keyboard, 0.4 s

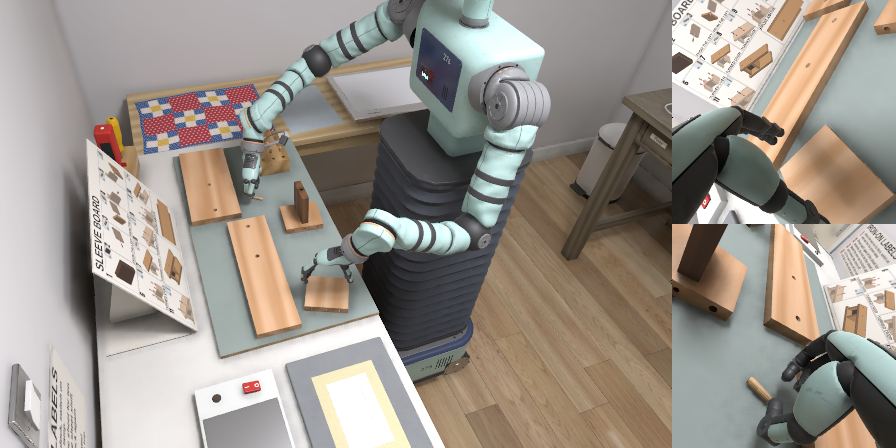R -180 974 1093, 0 100 0, -18 0 -98, 12, tips 14 20 90, 15 54 91, 6 36 62. L 26 925 758, 0 100 0, 100 0 -4, 81, tips 13 11 103, 18 -89 104, 4 -89 106. Base. Camera 1867, 3 70 71, 100 -5 0

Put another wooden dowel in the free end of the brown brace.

R> f2 x5 thumb 1 4 0 index 0 0 -1
